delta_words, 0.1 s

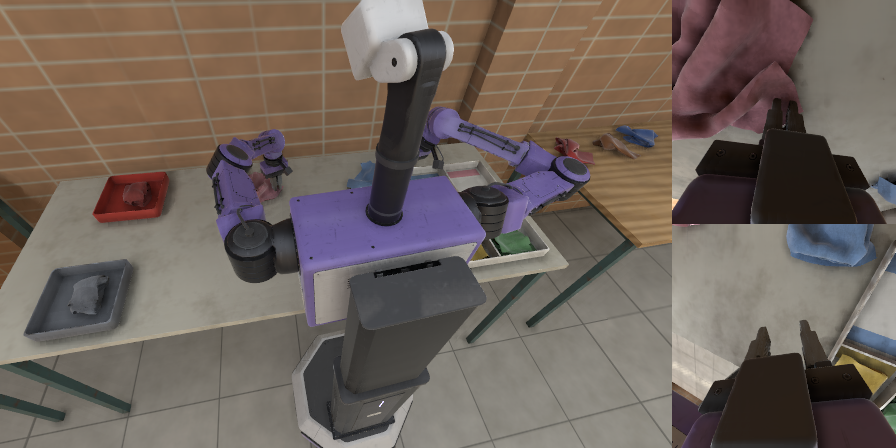R 224 651 794, -41 91 10, 74 27 61, 44. L -211 852 922, -2 100 -1, 84 3 54, 10. Base. Camera 1667, 2 76 65, 100 -3 0

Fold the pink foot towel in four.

R down 1 away 1 tipaway 0 L down 2 tipaway 0 close 1 B500500500
